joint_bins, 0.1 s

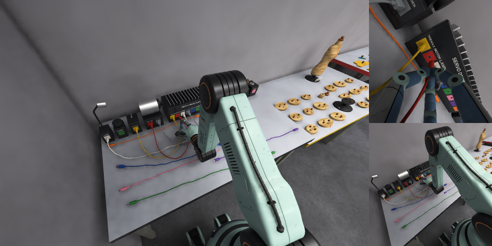R joints 5 48 126 -8 -83 57, 571 -17 61, 98 5 -18, 14 -83 54, 0, tips 0 -8 148, 4 3 148, -10 5 148. Torso joints 255. Base. Camera 47 181 681, 62 -24 -75, -37 -93 0

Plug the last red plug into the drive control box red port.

128 129 124 127 132 129 0 128 128 128 128 128 128 128 128 128 128 128 128 128
